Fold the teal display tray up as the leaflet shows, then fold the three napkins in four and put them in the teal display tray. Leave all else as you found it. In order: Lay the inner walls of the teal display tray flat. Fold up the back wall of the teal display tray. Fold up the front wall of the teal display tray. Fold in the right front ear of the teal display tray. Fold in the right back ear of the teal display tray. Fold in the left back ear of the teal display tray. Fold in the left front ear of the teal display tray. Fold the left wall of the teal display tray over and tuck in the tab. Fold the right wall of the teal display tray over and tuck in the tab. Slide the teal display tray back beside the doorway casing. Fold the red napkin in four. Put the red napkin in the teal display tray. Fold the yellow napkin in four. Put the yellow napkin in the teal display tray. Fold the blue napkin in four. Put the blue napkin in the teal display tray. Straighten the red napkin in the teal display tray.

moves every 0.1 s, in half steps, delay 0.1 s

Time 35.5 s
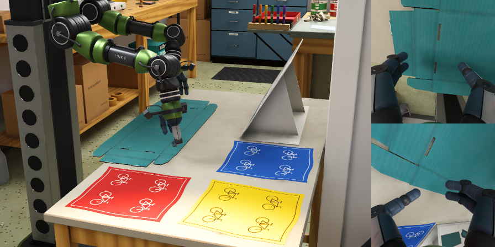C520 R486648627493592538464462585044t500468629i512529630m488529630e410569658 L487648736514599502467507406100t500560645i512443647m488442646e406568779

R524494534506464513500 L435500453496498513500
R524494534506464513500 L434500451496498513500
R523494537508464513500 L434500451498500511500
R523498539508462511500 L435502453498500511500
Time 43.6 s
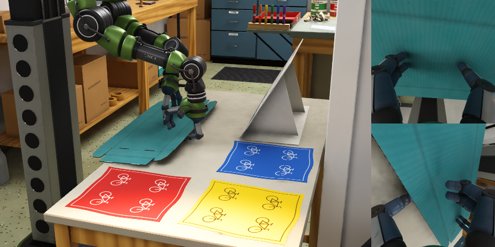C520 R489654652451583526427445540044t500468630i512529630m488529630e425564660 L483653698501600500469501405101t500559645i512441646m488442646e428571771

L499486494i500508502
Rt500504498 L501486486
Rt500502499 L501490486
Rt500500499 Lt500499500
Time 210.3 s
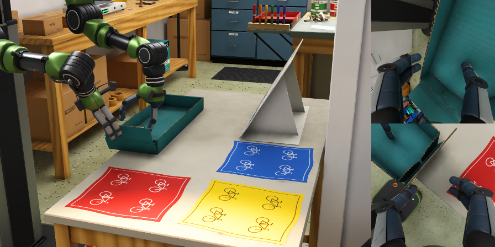C520 R441636612541590512542492410063t500460645i512540647m488540647e350571628 L452644655441580496580559491082t500568648i512469646m488469647e408567714

R498504502523526512500
R500504502523526514500t500499500
R500504502523526516500
R502504502521526516500
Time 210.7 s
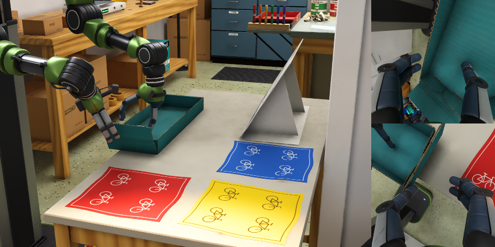C520 R441637612537591518528508404063t500460645i512540647m488540647e352571627 L452644655441580496580559491082t500568648i512469646m488469647e408567714

R501504504522526518500
R503504504522526518500t500498500
R503504504522524518500
R503504506522524518500
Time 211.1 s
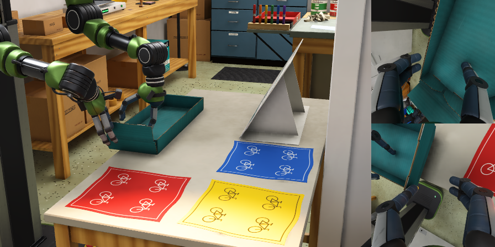C520 R441637613529592526509524403063t500460645i512540647m488540647e355571625 L452644655441580496580559491082t500568648i512469646m488469647e408567714

R503504508522524518500
R508504509524524518500
R510504508524522518500t500498500
R512504510524522518500
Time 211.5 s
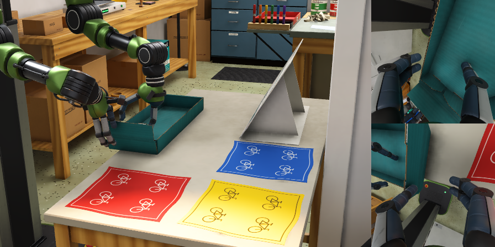C520 R442638614523591535492537407064t500459645i512540647m488540647e358571623 L452644655441580496580559491082t500568648i512469646m488469647e408567714

R516502509522522520500
R521502512520520519500
R527502515515518517500t500498501
R532502517508512511500
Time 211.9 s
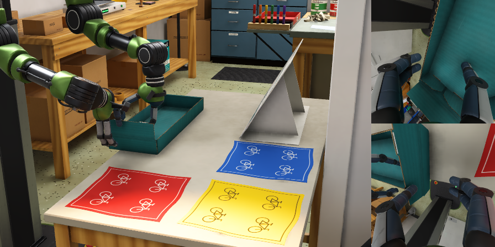C520 R444639616517588544476547415064t500459645i512540647m488540647e362570620 L452644655441580496580559491082t500568648i512469646m488469647e408567714

R532500517
R530500517498502502500
R528500517t500498500
R523502516
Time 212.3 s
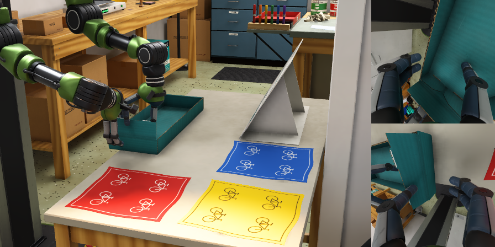C520 R449639618516588545471548417064t500459646i512540647m488540647e365570619 L452644655441580496580559491082t500568648i512469646m488469647e408567714

R517502513
R510502508
Rt500496500
hold
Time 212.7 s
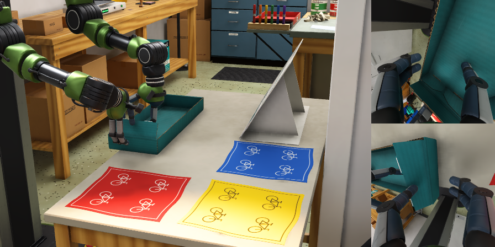C520 R452639620515588545471547417063t500460646i512540647m488540647e367570619 L452644655441580496580559491082t500568648i512469646m488469647e408567714

Rt500496499
hold
R501500504t500503500i500496500m500496500
R504498509t500512500i500488500m500488500
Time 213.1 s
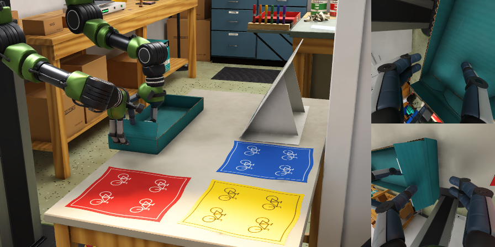C520 R452639621516588545471547417064t500459645i512540647m488540647e367570619 L452644655441580496580559491082t500568648i512469646m488469647e408567714

R507498517i500488500m500488500
R508498521t500501500i500499500m500499500
R509500525t500508499i500493499m500493499
R509504525t500518495i500484496m500484496
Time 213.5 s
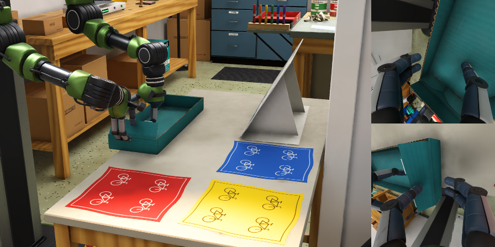C520 R454638623516588545471547417043t500471645i512531647m488531647e367570620 L452644655441580496580559491082t500568648i512469646m488469647e408567714

R508510523t500527489i500475492m500475492
R506516519t500525490i500477493m500478493
R505518517t500483506i500509503m500509503
R505518513498500500500t500472511m500516506
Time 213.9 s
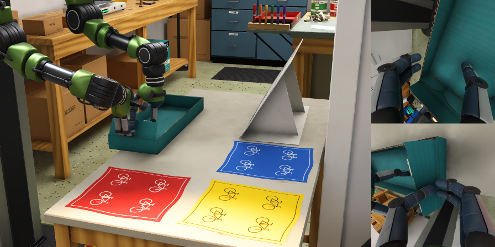C520 R455640626515588545471547417000t500496635i512510641m488510640e367570620 L452644655441580496580559491082t500568648i512469646m488469647e408567714

R504520511496500501500t500465511
R502524510494500501500t500471506
R501524508492500503500t500481503
R501522506489500504500t500490501
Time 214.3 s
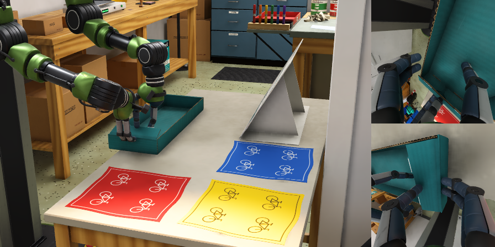C520 R456643628515589543471545416046t500463647i512526646m488525646e368569620 L452644655441580496580559491082t500568648i512469646m488469647e408567714

R501520506483500507500t500498500
R501518506477500508500t500503498i500497499m500497499
R501516506475500509500t500507497
R501510504481500506500t500507498
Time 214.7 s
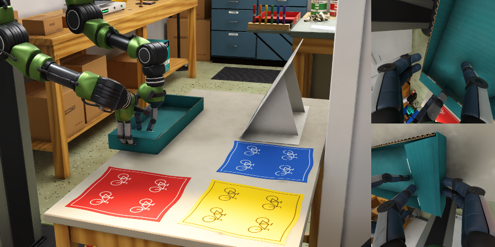C520 R456647629511594533469535412051t500458646i512525646m488525646e368569621 L452644655441580496580559490082t500568648i512469646m488469647e408567714

Rt500507499
Rt500506500i500497500m500497500
hold
R498502500t500506500i500496500m500496500
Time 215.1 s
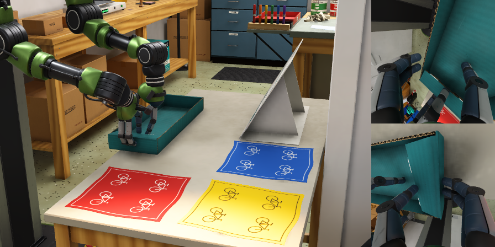C520 R456648629510596527468529410045t500462645i512524646m488524646e368570622 L452644655441580496580559490082t500568648i512469646m488469647e408567714

Rt500507499i500495499m500495499
Rt500507499i500494499m500494499
Rt500508499i500493499m500493499
Rt500507499i500493499m500492499
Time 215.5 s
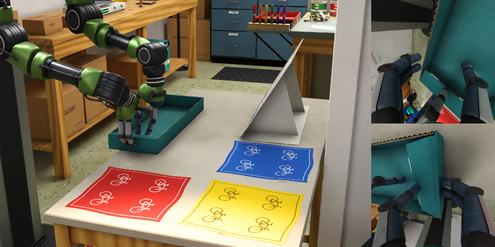C520 R456648629510596527468529410040t500466645i512523646m488523646e368570622 L452644655441580496580559491082t500568648i512469646m488469647e408567714

Rt500502500i500496500m500495500
hold
Ri500496499
hold
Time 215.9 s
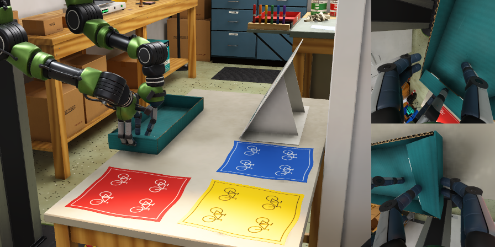C520 R456648629510596527468529410037t500468645i512522646m488522646e368570622 L452644655441580496580559491082t500568648i512469646m488469647e408567714

R501502504t500515501
Rt500517501
Rt500515500
Rt500507500i500494499m500494498
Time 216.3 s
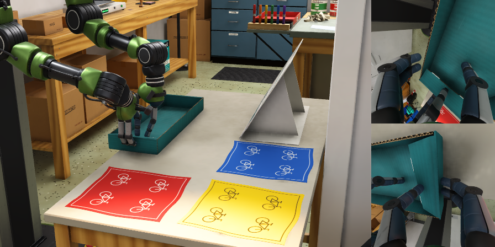C520 R456648629510596527468529410029t500476647i512522646m488522647e368570622 L452644655441580496580559491082t500568648i512469646m488469647e408567714

Rt500504500m500493498
Rt500503500
hold
hold
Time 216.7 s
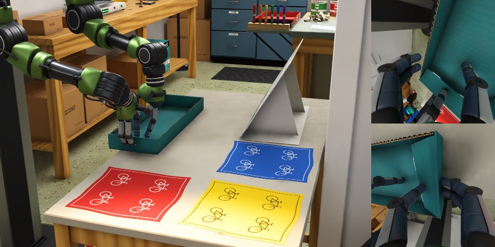C520 R456647629510596527468529410028t500477648i512522646m488522646e368570622 L452644655441580496580559491082t500568648i512469646m488469647e408567714

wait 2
R501504504498500500500
R501506504494500503500
R501508504491500504500
R500510502485500507500
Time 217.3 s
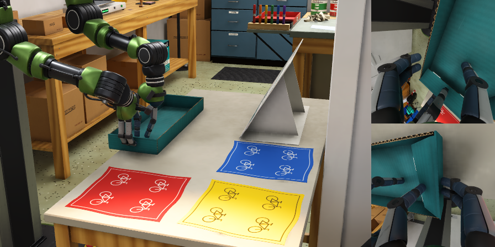C520 R456648629509596525468527409028t500477648i512522646m488522646e368570622 L452644655441580496580559491082t500568648i512469646m488469647e408567714

R500514502483500507500
R500516502481500508500
R498518502481500508500
R499518504481500508500
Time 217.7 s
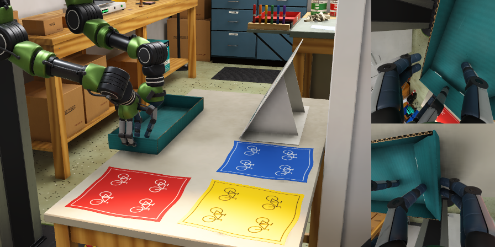C520 R456649628505599515467516407024t500478647i512520646m488520645e368570623 L452644655441580496580559491082t500568648i512469646m488469647e408567714

R499518504481500508500
R499516506481500506500
R499514506485500505500
R501510506489500504500
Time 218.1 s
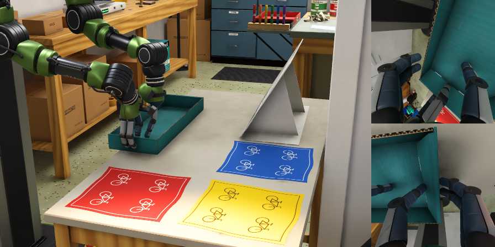C520 R456651629501600504467504406024t500479647i512520646m488519645e369570624 L452644655441580496580559491082t500568648i512469646m488469647e408567714

hold
hold
hold
R498504500t500510496i500498499m500498500
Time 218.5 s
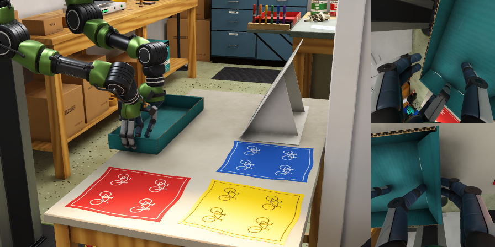C520 R456652629500600500467500406024t500479647i512520646m488520646e369569624 L452644655441580496580559491082t500568648i512469646m488469647e408567714

R498504498502500500500t500522491i500489497m500489497
R497504496504500499500t500531484i500480493m500480493
R497504494t500529483i500476490m500476490
R497504494506500497500t500526485i500476490
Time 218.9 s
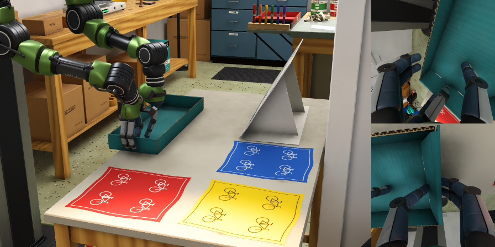C520 R456652628500600501467501406015t500487644i512518645m488518645e369569624 L452644655441580496580559490082t500568648i512469646m488469647e408567714

R497504492
R497502492506500497500t500524487
R497500494t500521489i500481492
R498500498504500499500i500482492m500482492
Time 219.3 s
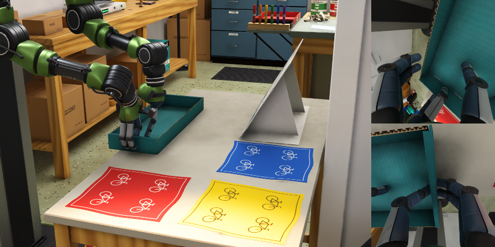C520 R455653627502600504467504406003t500492642i512513643m488513643e368570624 L452644655441580496580559491082t500568648i512469646m488469647e408567714

Rt500519490
hold
hold
R498502500498500500500
R498502500496500501500
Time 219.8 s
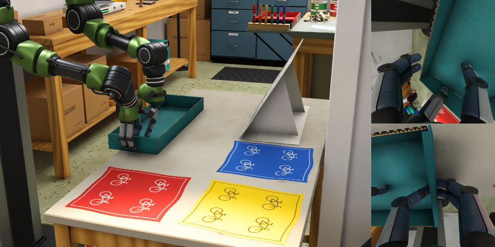C520 R455653627502600505467505406003t500492642i512512643m488512643e369570624 L452644655441580496580559490082t500568648i512469646m488469647e408567714

R500506500491500504500
R500508502487500505500
R500510502483500507500
R500512502483500505500
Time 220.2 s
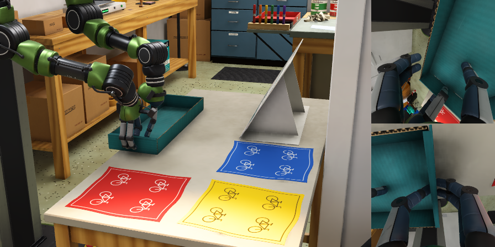C520 R455653627500600500467500406003t500492642i512512643m488512643e369569624 L452644655441580496580559490082t500568648i512469646m488469647e408567714

R500516502483500507500t500518491i500482492m500482492
R500518502483500507500
R500520502487500506500
R500520500491500504500t500521488i500484494m500485494
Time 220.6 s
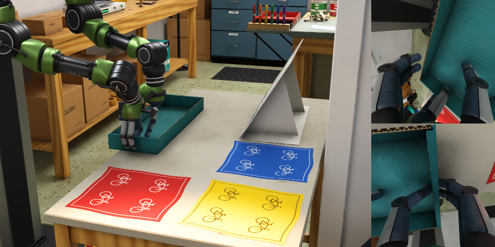C520 R455653627496599488467488406003t500493642i512513643m488513643e371569625 L452644655441580496580559490083t500569648i512469646m488469647e408567714

hold
hold
R498518498
hold
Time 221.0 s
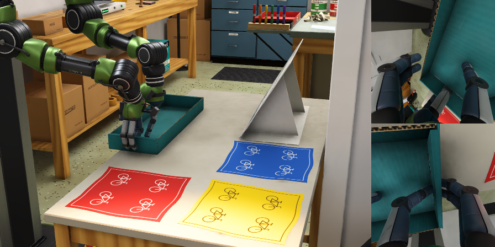C520 R456654628495599485467485407003t500494640i512514644m488514644e371569625 L452644655441580496580559490083t500569648i512469646m488469647e408567714

hold
R497506496504500499500t500510495i500490497m500491497
R497498494506500499500t500499500i500499500m500499500
R497496494506500499500t500498500i500501500m500501500
Rt500498500i500503500m500503500
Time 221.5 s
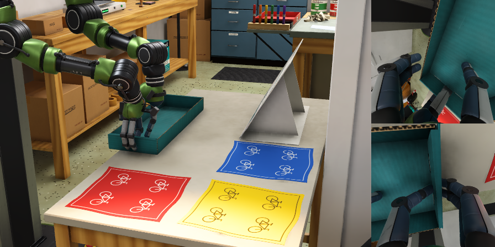C520 R455653627496599487467486407005t500492641i512515645m488515644e370569625 L452644655441580496580559490082t500568648i512469646m488469647e408567714

Rt500498500i500504500m500504500
R498498498t500498500
R498496498502500500500i500501500m500501500 L490512502
R498492498506500499500m500499500
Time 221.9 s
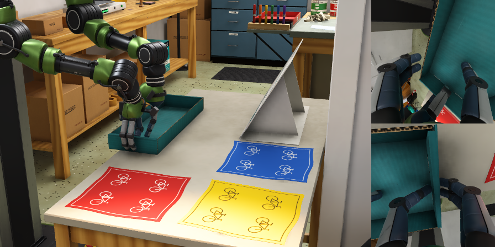C520 R455653627496599488467487406012t500489641i512518645m488518644e370569625 L452644655441580496580559490082t500568648i512469646m488469647e408567714

R500486498508500497500
R500480498511500496500
R500476498513500494500
R498478498513500495500t500501499
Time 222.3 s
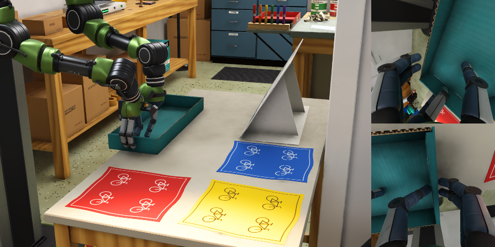C520 R455651627497600493467493406012t500488641i512518645m488517644e368570625 L452644655441580496580559490082t500568648i512469646m488469647e408567714

R498482498511500496500
R500488498
R500492498504500499500
hold
